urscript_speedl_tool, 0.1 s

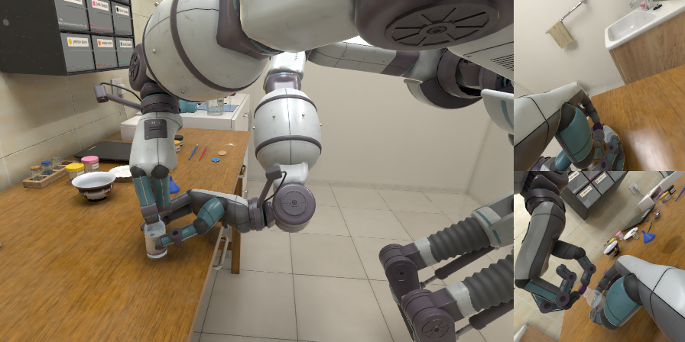R -160 308 454, -73 21 -65, -67 0 75, 28, tips 22 32 153, 30 80 154, 6 81 154. L -160 267 447, 0 100 0, -29 0 96, 7, tips 25 -38 133, 27 -75 135, 8 -56 81. Camera 348, 2 37 93, 100 -4 0

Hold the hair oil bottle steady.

speedl(in_tool([0.000, 0.000, 0.000, 0.00, 0.00, 0.00]), a=5) # right
rq_move(226) # right
set_thumb([0.000, 0.000, 0.000]) # right
set_index([0.000, 0.000, 0.000]) # right
set_middle([0.000, 0.000, 0.000]) # right
speedl(in_tool([-0.001, -0.001, 0.006, 0.00, 0.00, 0.00]), a=5) # left
rq_move(255) # left
set_thumb([0.000, 0.000, 0.000]) # left
set_index([0.000, 0.000, 0.000]) # left
set_middle([0.000, 0.000, 0.000]) # left
